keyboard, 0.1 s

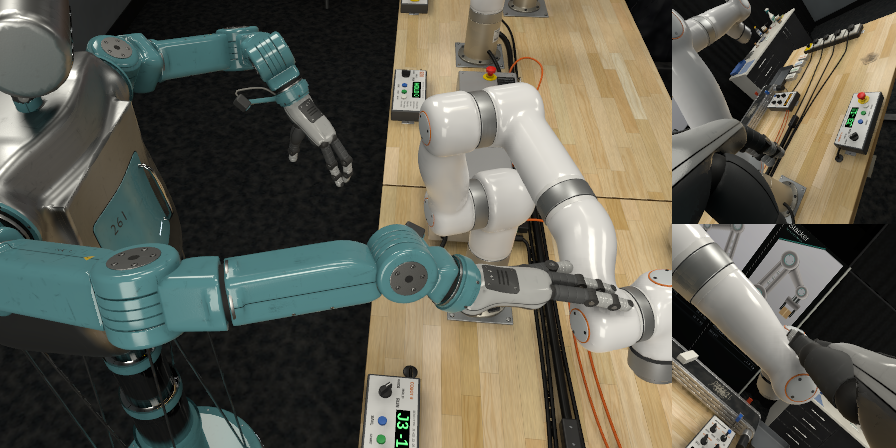R 231 644 460, 39 92 4, 92 -39 -6, 31, tips 55 104 74, 27 143 97, 4 156 99. L -55 760 912, 0 100 0, -80 0 60, 96, tips 15 12 123, 21 -105 124, 4 -106 125. Camera 2088, -2 71 71, 100 2 0

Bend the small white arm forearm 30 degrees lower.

R> f3 w1 x2 index 0 1 -1
